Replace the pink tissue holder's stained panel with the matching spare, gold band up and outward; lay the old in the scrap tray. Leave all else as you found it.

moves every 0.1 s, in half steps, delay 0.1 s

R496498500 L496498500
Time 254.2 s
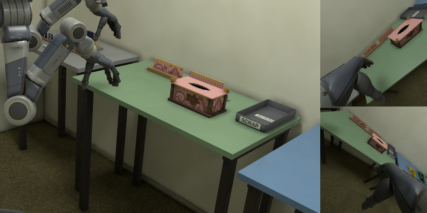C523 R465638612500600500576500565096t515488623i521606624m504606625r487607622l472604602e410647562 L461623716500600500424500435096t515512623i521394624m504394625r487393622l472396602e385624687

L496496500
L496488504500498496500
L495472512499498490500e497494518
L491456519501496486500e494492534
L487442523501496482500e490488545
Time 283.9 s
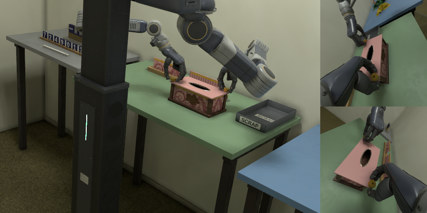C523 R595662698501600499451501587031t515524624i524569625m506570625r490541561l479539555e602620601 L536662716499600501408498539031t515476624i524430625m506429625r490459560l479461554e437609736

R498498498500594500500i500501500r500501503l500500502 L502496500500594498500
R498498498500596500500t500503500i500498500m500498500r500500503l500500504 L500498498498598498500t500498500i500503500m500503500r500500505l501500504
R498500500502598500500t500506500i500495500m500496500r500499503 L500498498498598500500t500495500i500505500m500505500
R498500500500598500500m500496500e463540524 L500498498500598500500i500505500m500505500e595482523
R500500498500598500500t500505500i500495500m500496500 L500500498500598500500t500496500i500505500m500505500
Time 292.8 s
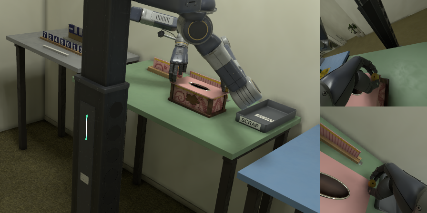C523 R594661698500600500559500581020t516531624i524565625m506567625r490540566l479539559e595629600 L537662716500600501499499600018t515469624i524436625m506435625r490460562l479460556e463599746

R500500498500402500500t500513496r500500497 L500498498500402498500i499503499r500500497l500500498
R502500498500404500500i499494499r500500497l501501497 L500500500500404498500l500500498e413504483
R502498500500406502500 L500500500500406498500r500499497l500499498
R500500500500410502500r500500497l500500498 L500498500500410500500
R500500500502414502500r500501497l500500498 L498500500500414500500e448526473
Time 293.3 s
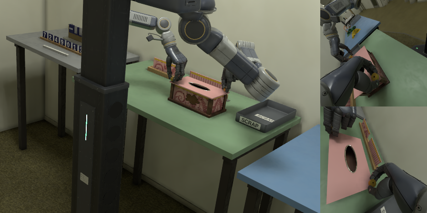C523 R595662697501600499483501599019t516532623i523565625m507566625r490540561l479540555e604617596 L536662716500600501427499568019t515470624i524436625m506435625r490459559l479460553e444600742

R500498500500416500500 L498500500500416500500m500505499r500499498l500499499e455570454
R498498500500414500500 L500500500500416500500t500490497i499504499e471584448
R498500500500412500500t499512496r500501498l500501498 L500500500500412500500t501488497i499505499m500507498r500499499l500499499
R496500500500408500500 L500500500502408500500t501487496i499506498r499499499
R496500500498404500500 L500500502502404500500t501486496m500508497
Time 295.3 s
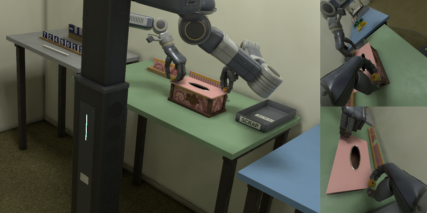C523 R595661698501600499483501598031t515524624i523570625m507570625r490541562l478539557e604616596 L536662716499600501426499568031t515477625i524430625m506430625r490460563l479461558e443603741

R500500500502594500500 L500500498500596500500l500500501
R500500500500598500500i500496500 L500500498500596500500t500495500i500504500m500505500e601480516
R500500500500598500500t500503500i500496500m500496500 L500500498500596500500t500500499i500504500m500504500
R500498498500574498500t500503500 L498498498500572500500t500498499i500499500m500501499
R500500496498536498500t500499500i500501500m500501500 L498498498500534500500t500492498i500501500m500502499r500500499l500500499
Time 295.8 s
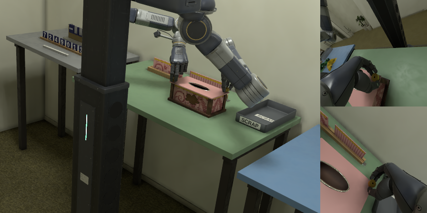C523 R594661698499600501564500577022t515528624i523565625m507566625r490541566l478539560e596628602 L537662716500600500505500600021t515472625i524435625m506436626r490460566l479461560e467600745

R500500496498486498500t501505498i500498499m500499499r500500499l501500499e510490491 L498500498502484500500t500485496i499504499m500504498r500500497l501500497e488498501
R500500496498436500500t501512497i499495498m499496498r500500497l501500497 L498500498502436500500t500483495i499506498m500506497
R500498496498408500500t501515496i499493498m499494498 L498498496500408500500t501485496r500500497l501500497e411520493
R500498496500402500500r500500497l501500497 L498498496500402500500m500507498r500500497
R500498498500404502500i499492498m500494498r500500497 L500498498500406500500r500500497l500500498e411508485
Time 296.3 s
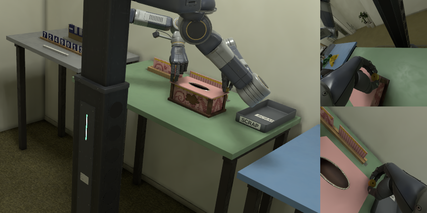C523 R594662698500600499544501590019t516531623i523564625m506565624r490541564l479539558e599625598 L537662716500600501480499598018t514470624i524437624m506436624r490460563l479461557e459602745

R500498498500408502500t499511497r500500497l500500498 L500498498500410498500r500500497l500500498
R500498498502410502500r500500497l500500498 L500498498500410498500
R500498498502410502500r500500497l500500498 L498498498500412500500i499505499r500499497l500499498e441514475
R500498500500410502500 L498500498500412500500e454534466
R500498500500412500500r500501498l500501498 L500500498500412500500
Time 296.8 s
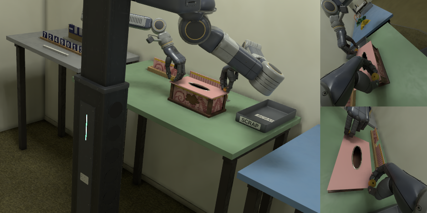C523 R595662698500600499453501588018t516531624i524564625m506565624r490540559l479540554e607612601 L536662716500600501409499542018t515469624i524436625m506436625r491460558l479460553e436606737

R498498498500414500500 L500500498500414500500m500508497r499499499l500499498e484562459
R498500498500410500500t499510497i499494498m500495498r499501498l500501498 L500500498500412500500
R498500498500406500500t499508498i499496499m500497499 L500500500500406500500
R498498498500404500500r500501499l500501499 L500500500500402500500t503486496r500498499l500499500
R498498498500406500500t500511497i499495499m500496499r500502499e484458601 L500500500502404500500
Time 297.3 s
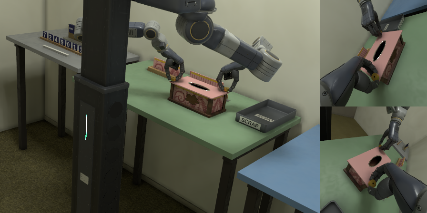C523 R595662698501600500405501532019t515530624i523563625m506564624r490541557l478541552e608607618 L537662716500600500405500470018t514470624i524436625m506436625r490459557l478459551e436623726

R498498498500438502500t500513496i500494498 L498500500502436502500
R498498498500476500500t500514496m500495499
L498500500500496502500
hold
Rt500511497i499496499m500496498 Lt502488497i499504499m500506498
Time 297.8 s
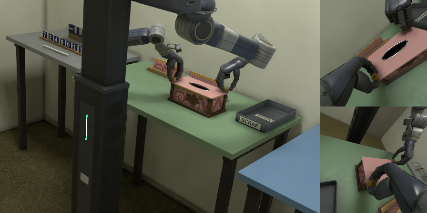C523 R595661698500600500401500487018t515530624i524563625m506564625r490543556l478542551e605601632 L537661716501600500429501430018t515470624i524437625m506436625r490457556l478458551e445635717

Rt500504499i500498500m500499499 Lt501496499i500502500m500502499
R498500498500504500500t500499500i500501500m500501500 L498500498502502502500t500501500i500499500m500499500
R498500498500536500500t500498500i500502500m500502500 L498500498502536502500t500502500i500498500m500498500
R500500498500574500500t500497500i500503500m500503500 L498500498500576500500t500503500i500497500m500497500
R500500496500594500500t500497500i500504500m500504500e515534403 L498500498498594500500t500504500i500496500m500496500
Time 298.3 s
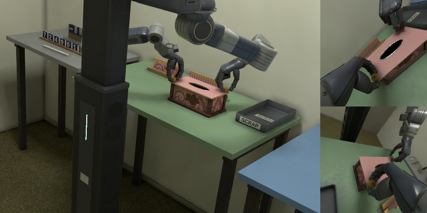C523 R595662698500600500400500506023t515527624i524565625m506565625r490543556l478542551e606603629 L537662716499600501417500444023t515472624i524435625m506434625r490457556l478458551e443633720

R500498498502598498500r500499501l500500501 L496500498498596500500t500504500m500496500r500501502l500500502
R500498498502594500500t500498500i500503500m500503500r500498504l501498503 L498498498500594500500i500498500r500502506l501502505
R498498498500588500500r500499503l501498505e496522424 L498498500500588498500i500498500r500501504l500501503
R498498498500584500500i500502500r500499506l500499503 L500498502498584498500l501502505e525434545
R498498498502584500500t500499500 L500496502498584498500r500502504
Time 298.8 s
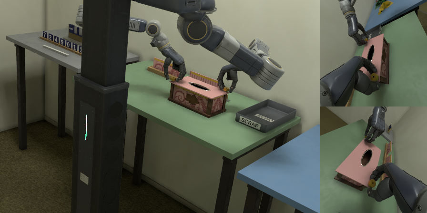C523 R595661698501600499440501580030t515524624i524569625m506570625r490541560l479540555e607611604 L536662716499600501404499526031t515476624i524430625m506430625r490459561l478460555e435607736

R498500498502584502500r500500504l500500502e478536459 L502496498500586498500
R498498498500586502500r500500502 L500498498500588500500l500500502
R498498498500590500500t500504501i500497501m501497501r500499503l501499504e470544496 L500500498500590500500t500495500i500504500m500505500r500499502
R500500500500594498500 L500498498500592500500r500499502
R500500500500596498500t500505500i500495500m500496500r500500501 L498498498500596500500t500495500i500504500m500505500
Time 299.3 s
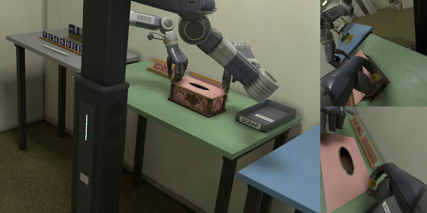C523 R594661698500600500516500599028t515525625i524569626m506569625r490540566l479539559e602619595 L537662716500600501453499588027t515474624i524432625m506432625r490460565l478461559e449603743

R500500500500598500500t500505500i500494500m500495500 L498500498500598500500t500496500i500504500m500504500e601480512
R500500498500590500500t500505498i499497499m500498499 L500500498500588500500t500501500i500504500
R500500498500556498500t501510497i499496498m500497498r500500498l500501498 L500500498500554500500t500495499i500501500m500502499
R500500496498512498500t502515495i499495498m499494497r500500497l501500497e503496514 L498500498500510500500t500489497i499502499m500503498r500500497l501500498
R500500496498458498500t502516496i499494499r500500497l501500497 L498500498502458500500t500488497m500503498
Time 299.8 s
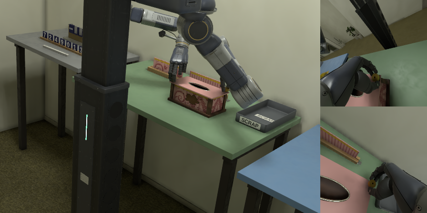C523 R594662698500600501575500566019t514530624i524563625m506565624r490540565l479539558e593630605 L537662716500600500520500598020t515472624i524436625m506437625r490460566l478461559e471599745

R500500498498418500500t502514496r500500497l501500497 L498500496502418500500t500488497i499504499m500505498r500500497l501500497e422516496
R500498498498404500500t501514496i499494498r500500497 L498498496500404500500t502489497r500500497
R502500498500402500500r500500497l500500498 L498498498500404500500t502487497r500500497l501500498e407514485
R502500498500406500500i499493498r500500497l500500498 L498498498500406500500t503486496i500504499m499507498r500500497l500500498
R500498498500410502500 L498498498500408498500t503485496i500505499r500500497l500500498e425498482
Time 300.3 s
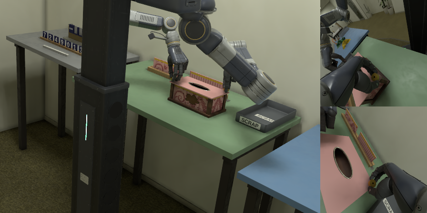C523 R594662698501600499510501600018t516531624i524564625m505564624r490540560l479539554e601621595 L537662716499600501447499585018t514470624i523437625m506436625r490460561l479461555e452603743

R500500498500410502500r500501497l500501498 L498500498500410498500i499506498m500508497l500500498
R500500498500410502500 L498500498500412498500r500499497l500499498e446526469
R500498498500412500500 L498500496500414500500l500499498e460548462
R500498498500414500500t500513496r499501499l500501499 L498500496500414500500
R498500498500412500500 L498500496500414500500r499499499l500499499
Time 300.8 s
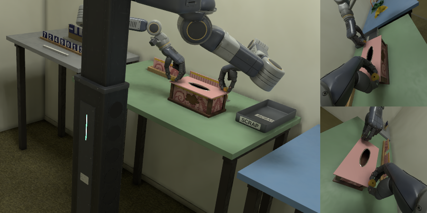C523 R595661698501600499433501575018t516531624i524564625m505564624r491541557l479540552e607611602 L537662716500600500402499519018t514470624i523437625m506437625r490459557l479460552e435607736

R498500498500408500500 L500500498500408500500
R498500498500404500500r500502499l500501499 L500500498502402500500
R498500498500402500500e486460605 L500500498502402500500r500498499l500499499
R498498498500420500500t500508498i499497499m500497499r500501500 L498498498502420500500t502492498i500503499m500504499r500499500
R498498498500456500500t500501500i500501500m501500500r500499500l500499501 L498498498502456502500t500499500i500501500m500501500r500501500l500501500
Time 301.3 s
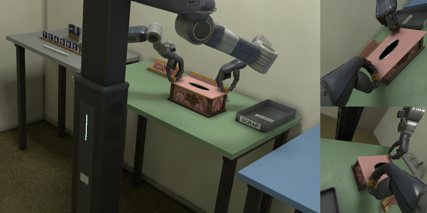C523 R595661698500600500400500498018t515530624i524563625m505564624r490543556l478542551e606604626 L537662716501600500421501438018t514470624i523437625m506437625r490458556l478458551e440630722

R498500498500504500500t500499500i500502500m500502500 L498500498500504502500t500501500i500499500m500499500l500501501
R498500496500556498500t500498500i500503500m500503500r500499500 L498500498500556502500t500502500i500497500m500497500
R498500496500588498500t500497500i500504500m499504500e519530409 L498500498502588502500t500503500i500496500m500496500
R500500496500598498500m500502500 L498500498502598500500t500505499i500495500m500495499r500500502l501500501
R500500498502596500500m500501500 L496500498500596500500t500504500m500496500r500502503
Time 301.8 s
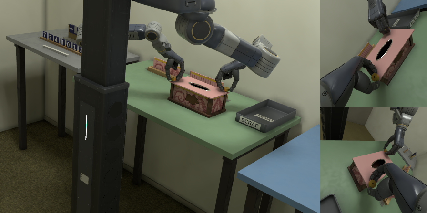C523 R595662698501600499409501541027t515526624i524568625m505568624r490542556l478541552e608608616 L537662716500600501403500478027t514475624i524432625m507432625r490459557l478459552e435620728

R500498500502590500500t500498500i500502500m500501501r500499502l501499503e497526416 L498500500498590500500t501502500r500501505l501502505
R500498498502586500500t500498500m501502501r500499506 L500500502498586500500l500501504e519422551
R498498498500586500500t500498500 L500498502500584500500r500501503
R498498498500584500500l501498503 L500496500500584498500r500500502l500500502
R498498498502584500500m500501500r500500502l501498503 L500498498500586498500i500499501r500500502
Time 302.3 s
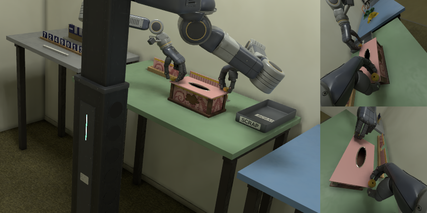C523 R595661698501600499467501594031t515524624i524570625m506570625r490541562l479539555e606613597 L536662716500600501416499555032t515477624i524430625m507430625r490461563l478460557e440603740

R498500498502584500500r500500502 L500498498500586500500r500500502l501500502
R498500498500588500500t500505500i500496500m500495500r500500503l500501503 L500500498500588500500t500495500i500504500m500505500r500499503l501500502
R500500498500594500500m500495500r500500503 L500500498500592500500i500506500e589488519
R500498500500598500500t500505500i500496500m500495500 L498500498500596500500t500495500i500506500m500505500
R500498500500598500500t500504500i500496500m500499500 L498498498500598500500t500496500i500505500m500504500e603476510
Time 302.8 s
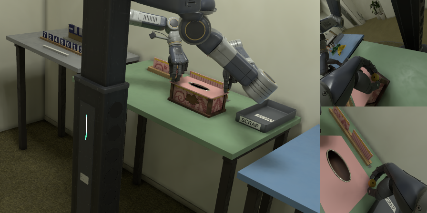C523 R594661698500600500540500592023t515528624i524567625m506566625r490540566l479539559e602621596 L537662716500600501477499597024t515473624i524434626m507434625r490460566l479461559e456602744

R500500498500578498500t500503499i500499499m500498499 L500498498500576502500t500498499i500502499m500502499
R500500498500540498500t501509497i499497499m500496498r500500498l500500498 L500498498500538500500t500492498i499503499m500503499r500500498l500500499
R500500498498490498500t503514495i499495498m500493497r500500497 L498500498500488500500t500487496i499506498m499505498r500500497l500500497
R500500498498440500500t503515496r500500497l501500497e524472459 L498500498502440500500r500500497e442514499
R500498498498410500500i499494499r500500497 L498500498502410500500t500486496i499507498m500506498r500500497l501500497
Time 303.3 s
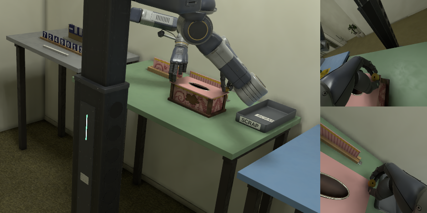C523 R595662698500600499561500579019t515530624i523565625m506564624r490540564l479539557e598625602 L537662716500600501500499600019t515471624i524437625m506436625r490460563l479460557e465600745

R498498498500402500500r500500497l501501498 L498500498500402500500r500500497e403514489
R498500498500406502500t500511497m500495499r500500497l500500498 L500498498500406498500r500500497l501499498
R498500498500410502500t500513496m500494498r500500497l500500498 L500498500500410498500i499505499r500500497l500500498
R498500498500414500500l500500498 L500498500500414498500e431500482
R496500498500414500500r500501497l500501498 L498500498500414500500i499506498r500499497l500500498e443502481
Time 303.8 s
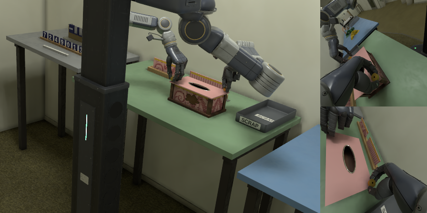C523 R595661698501600499487501599019t516531624i523566625m506564625r490540560l479540554e606614595 L537662716500600501429499571019t514471624i524437625m507436625r490460559l479460554e446603742

R496500498500412502500l500501498 L498500498500412500500e450530469
R496500498500412502500 L498500498500412500500t502486496i499507498m499508497l500499498
R496500496500412502500t500512496r499501499l500501499 L498500500500414500500t503486496r500499499e480560459
R496500496500410500500 L498500500500412500500l500499499
R496500496500406500500 L498500500500406500500r499499499
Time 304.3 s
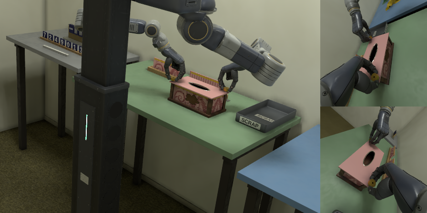C523 R595661698500600500415500552019t515531624i523565625m506564625r490542557l478541551e609607612 L537662716500600500400500490018t514470624i524437625m506436625r490458557l478459551e434616731

R498500496500402500500r500501499 L500500500502402500500
R498498496500402500500e482462607 L498500500502402500500
R498498498500432500500 L498500500500430500500
R498498498500470500500 L498500500500470502500
Rt500510497i500495498m500497499r500501499
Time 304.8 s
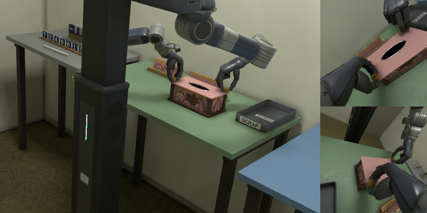C523 R595661698499600500401499488019t515530624i523565625m506563624r490542556l478541551e606601631 L537661716501600500428500430018t515470624i524438625m506436625r490458556l478459551e444634718

Rt499509498i500496499 L498500500502500502500
hold
Rt500508498i500497499m500497499 Lt502487496i499506498m500507497r500499500
Rt500504499i500498500m500499500 L498500500500498500500t501494499i499503499m500503499
Rt501500500i500501500m500501500 Lt500501500i500499500m500499500r500501500
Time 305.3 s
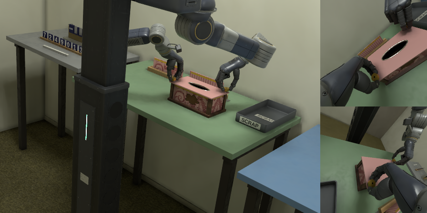C523 R595661698500600500401500487020t515529624i524565625m506564625r490543556l478541551e605601632 L537662716500600501429500430019t515471624i524437625m506436625r490457556l478459551e445635718

R500500496500530498500t500498500i500502500m500502500 L498498498500530500500t500501500i500498500m500498500r500501500
R500500496500574498500t500497500i500503500m500503500e520524425 L498500498500576500500t500502500i500497500m500497500
R500498498500598500500t500497500i500504500m500503500 L496500498500600500500t500503500i500496500m500496500
R498498498500602500500i500502500 L496498496500602500500t500504500i500495500m500495500r500501502l500501502
R498498498502596500500t500498500i500501500m500502500r500498504l500499502e503526406 L498498496498596500500t500503500m500497500r500501506l501502505
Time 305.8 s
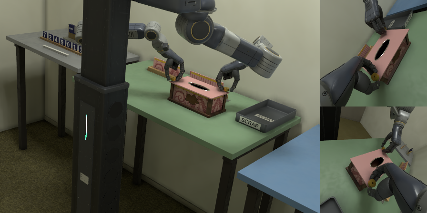C523 R595661698501600499408501540027t515526624i524569625m506568625r490543556l478541551e608605619 L536662716499600501403499477027t515474624i524433625m506432625r490459556l478459551e436623726

R498498498502590500500t500498500i500501500m500502500l500498505 L500496500498590498500l500501504
R500498498502586500500r500498507l500499504 L502496502498586498500e524438543
R498500498502586502500r500500504e489520447 L502496500500586498500r500500502l500500502
R496500498500586502500r500500504l501500502e470552462 L502496498500588498500r500500502
R496500498500588500500e459566480 L500498498498588498500r500500502
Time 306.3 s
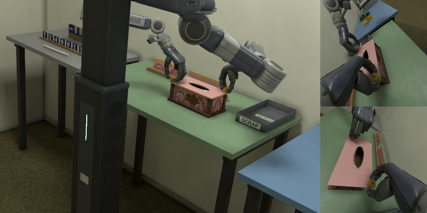C523 R595661698500600500468500595031t515524624i524570625m506570625r490541563l478540556e607611598 L536662716499600501417499556031t515477624i524430625m506430625r490460563l478460556e439603740

R500498498500590500500r500500502l500500502 L500498498498590500500r500500502l501500502
R500498500500594500500t500504500i500495500m500496500r500499502l500499503 L500498498500594500500t500496500i500505500m500505500r500500502l501501503
R500500500500600498500 L500500498500600500500e599488515
R500500500500604498500t500504500i500495500m500496500 L498500498500604500500t500496500i500505500m500505500r500500501l500500501
R500500498500606498500t500503500i500496500m500496500 L498500498500604500500t500496500i500504500m500504500e606474504
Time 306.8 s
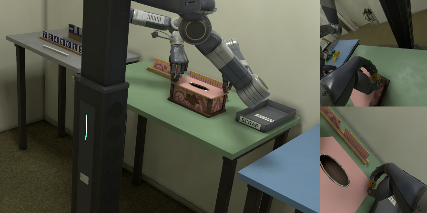C523 R595661698500600501561500580024t515527624i524565625m506566625r490540566l478539560e595629601 L537661716500600500501500600023t515473624i524435625m506435625r490460566l479461560e466600745

R500500498498588498500t500501500i499500500m499500500 L498500498500586500500
R500500498498548498500t501506498i499498499m500499499r500501498l500501498 L498498498502546500500t500497499i499501499m500501499
R500500498498498500500t502512497i499496498m500496498r500500497l501500497 L498498498502496500500t500491497i499504498m500503498r500500497l501500498
R498498496498448500500t502515496i499494498m500495498r500500497l501501497e518486459 L498498498500446500500t500485496i498507498m500506497e452510503
R498498498498416500500r500500497l501501497 L498496498500416500500t500486496r500500497l501500497
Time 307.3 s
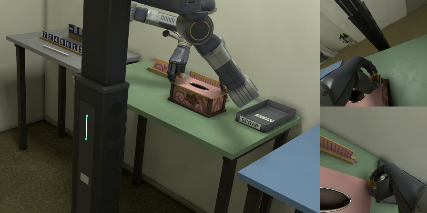C523 R595661698500600500582500557020t515528624i523563625m506564624r490540564l479539558e591632610 L537661716500600501531499595019t515471624i524437625m506436625r490460564l479461559e476598745

R500496498500408500500t501514496i499493498m500495498r500500497e533466436 L498496498500408500500i499507498m500507497r500500497e410518497
R500496498500408500500r500500497l500500498 L500496498500408498500t502487496l501500497
R500496498500408500500i499492498r500500497l500500498 L500494498500408498500r500500497e411512487
R498496498500406502500t500513496l500500498 L498494498500408498500t503487496l500500498
R498496496500408502500r500501497l500501498 L498496498500408500500r500499497l500500498e425500482
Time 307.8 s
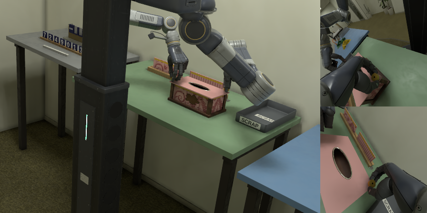C523 R595661698501600499511501599019t516529624i523564625m506563624r490540559l479540554e600622596 L537661716500600501448499585018t514470624i524438625m506436625r490460560l479461555e452602744

R500496498500410500500 L498496498500410500500
R500496500500410500500 L498496498500412500500r500499498l500499498e449516475
R500496500500412502500t499513497r499501499l500501499 L498496498500412500500e457564454
R500496498500412502500 L500498498500412498500e473588441
R500498498500410500500 L500498500500412500500r500499499l500499499
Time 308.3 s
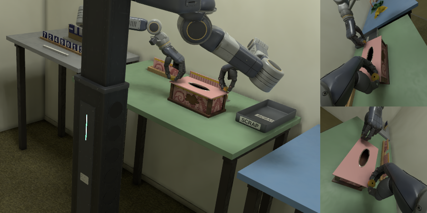C523 R595661698500600500434501575019t515530624i523564625m506564624r490542557l478542552e607612602 L536661716500600500402500519018t515470624i524437625m506437624r490459557l479460552e435608736

R498498498500410500500m500494498r500502499 L500498500500410500500
R498498500500408500500 L500500500502408500500
R498498498500408500500 L500498500502408500500m499507498r499499499l500499500
R498496498500420500500e485464589 L498498500500418502500
R500494498500454500500 L496496498500452502500
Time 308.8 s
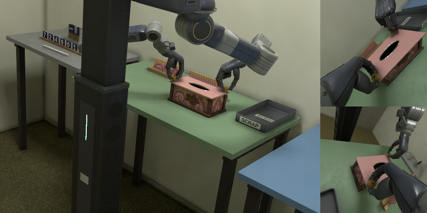C523 R595660698500600500400500500019t513529624i523563625m507564624r490543556l478542551e606605625 L537660716501600500420501440018t515470624i524437625m506437625r490457556l478458551e440631720

R500490498 L498496498
R498490498t503513496 L498494498
R498490498 L498492496
hold
hold
